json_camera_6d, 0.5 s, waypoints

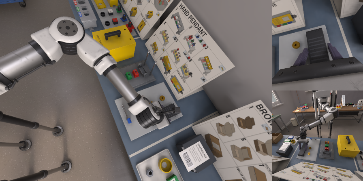R 141 115 651, 45 11 88, 40 86 -32, 67. Base. Camera 652, 14 -40 -91
{"arm": {"position": [0.141, 0.115, 0.651], "rotation": [0.795, -0.501, -0.343, 0.404, 0.858, -0.317], "gripper": 0.067}, "base": [0.000, 0.000, 0.000]}

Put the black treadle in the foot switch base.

{"arm": {"position": [0.141, 0.106, 0.634], "rotation": [0.794, -0.502, -0.343, 0.405, 0.858, -0.317], "gripper": 0.047}, "base": [0.000, 0.000, 0.000]}
